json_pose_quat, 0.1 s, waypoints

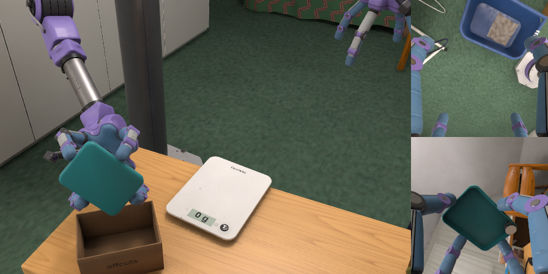R 690 -509 195, 83 -44 34, 55 51 -66, 114, tips 0 -67 178, 55 0 178, 0 67 179, -50 0 178. L 736 258 232, 0 0 -100, 0 -100 0, 195, tips 0 110 179, 110 0 179, 0 -110 179, -110 0 179. Camera 1199 -715 679, -60 52 -60, 64 76 1
{"right": {"position": [0.690, -0.509, 0.195], "rotation": [0.659, -0.084, 0.567, -0.487], "gripper": 0.114, "thumb": [0.000, -0.067, 0.178], "index": [0.055, 0.000, 0.178], "middle": [0.000, 0.067, 0.179], "ring": [-0.050, 0.000, 0.178]}, "left": {"position": [0.736, 0.258, 0.232], "rotation": [0.001, -1.000, 0.000, -0.001], "gripper": 0.195, "thumb": [0.000, 0.110, 0.179], "index": [0.110, 0.000, 0.179], "middle": [0.000, -0.110, 0.179], "ring": [-0.110, 0.000, 0.179]}}

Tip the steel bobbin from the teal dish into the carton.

{"right": {"position": [0.688, -0.509, 0.198], "rotation": [0.670, -0.084, 0.550, -0.491], "gripper": 0.100, "thumb": [-0.001, -0.054, 0.176], "index": [0.044, -0.002, 0.175], "middle": [-0.003, 0.049, 0.176], "ring": [-0.034, 0.002, 0.174]}}
